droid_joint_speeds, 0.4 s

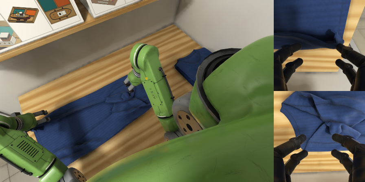R joints 1 -52 79 101 112 157 21, 373 -200 950, 21 0 -98, 0 100 0, 49, tips 18 -33 147, 18 33 147, -18 33 146, -18 -33 146. L joints 19 -11 28 111 136 136 24, 473 300 883, 38 0 -93, 0 100 0, 67, tips 18 40 147, 18 -43 147, -18 -43 147, -18 43 147. Torso joints 686. Base. Camera 86 -32 1513, 40 -24 -89, -51 -86 0

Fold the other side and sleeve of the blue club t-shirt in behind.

[0.00, 0.00, 0.00, 0.00, 0.00, 0.00, 0.00, 0.60, 0.000, 0.000, 0.000, 0.000, 0.000, 0.000, 0.000, 0.000, 0.000, 0.000, 0.000, 0.000, 0.08, -0.12, -0.10, 0.12, 0.14, -0.17, 0.04, 0.58, 0.000, -0.009, 0.000, 0.000, 0.014, 0.000, 0.000, 0.014, 0.000, 0.000, -0.015, 0.000, 0.000, 0.000, 0.000, 0.000]
